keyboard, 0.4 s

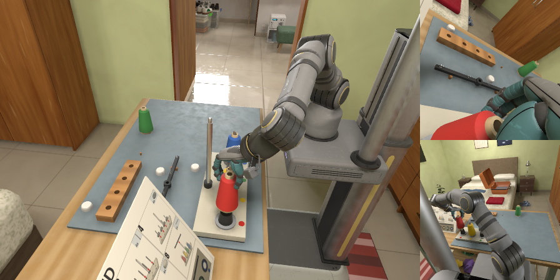R 55 471 481, 0 100 -2, -74 1 67, 35, tips 11 14 104, 18 61 106, 3 62 106. Base. Camera 662, 2 59 81, 100 -3 0

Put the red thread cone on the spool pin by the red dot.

> f37 w1 x15 thumb 1 -5 2 index 0 3 0 middle 0 1 1
